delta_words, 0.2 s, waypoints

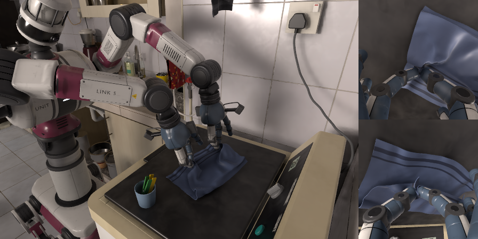R 20 413 540, 35 93 11, 16 -17 97, 0, tips 0 -11 146, 23 78 145, 0 6 148, -23 77 146. L 114 413 627, 18 98 -8, -42 0 -91, 0, tips 0 11 145, 23 -77 145, 0 -5 146, -23 -78 145. Camera 459, -1 46 89, 100 3 0

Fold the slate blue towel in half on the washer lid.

R right 11 up 6 near 17 tipaway 1 ccw 4 tipright 1 open 1t500517492i500500500m500474485r500500500 L right 6 up 6 near 13 tipnear 1 ccw 1 tipright 2t500468480i500500500m500542465r500500500
